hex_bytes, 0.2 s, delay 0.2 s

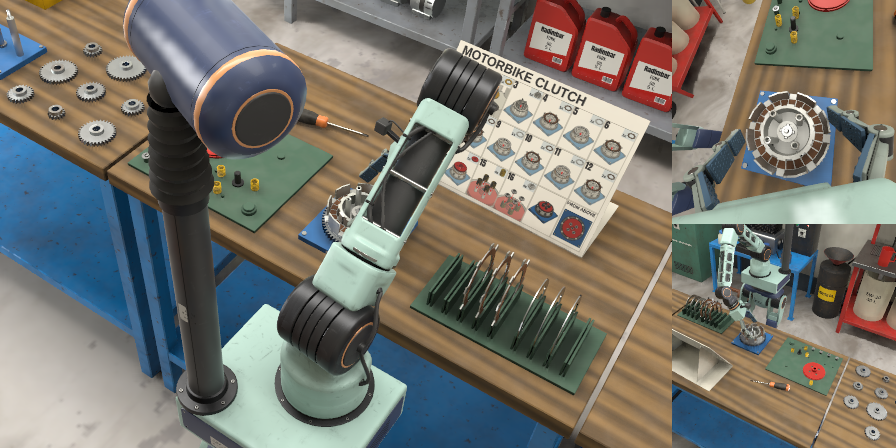R 98 1145 1160, -56 82 9, 18 1 98, 133. Base. Camera 2113, 3 72 69, 100 -5 0

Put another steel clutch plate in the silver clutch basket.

8E57E66417E681981709C800800800
